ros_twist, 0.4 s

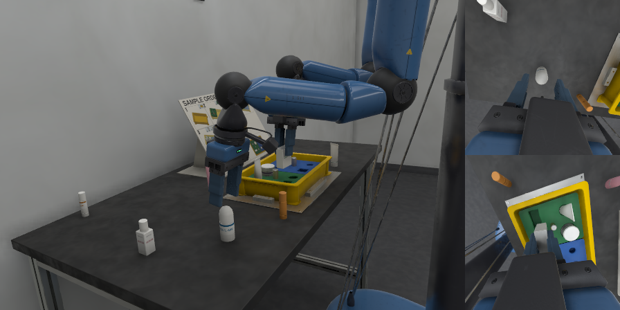R 346 58 910, 7 15 -99, 93 -37 1, 21. L 428 342 886, 17 -4 -98, -26 -97 0, 54. Base. Camera 181 1010 1167, 31 -92 -26, -95 -30 -6

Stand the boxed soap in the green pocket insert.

right_twist: {linear: {x: -0.011, y: 0.067, z: -0.069}, angular: {x: 0.02, y: 0.00, z: 0.26}}
right_gripper: {position: 0.000}
left_twist: {linear: {x: 0.000, y: 0.000, z: 0.000}, angular: {x: 0.00, y: 0.00, z: 0.00}}
left_gripper: {position: 0.054}
cmd_vel: {linear: {x: 0.000, y: 0.000}, angular: {z: 0.000}}
